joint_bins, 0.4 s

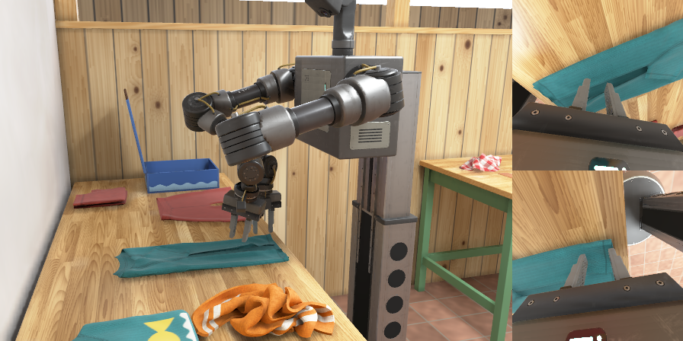R joints 78 0 -125 128 -66 -32 125, 265 -80 42, 0 5 -100, -100 2 0, 40. L joints 78 16 -106 122 -69 -29 66, 380 66 89, 11 -19 -98, 80 -56 20, 28. Torso joints 815. Base. Camera 675 1298 590, -26 -93 -24, -96 27 0

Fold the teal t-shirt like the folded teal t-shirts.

122 136 128 125 135 121 114 92 125 120 112 152 126 114 192 74 128 128 128 128
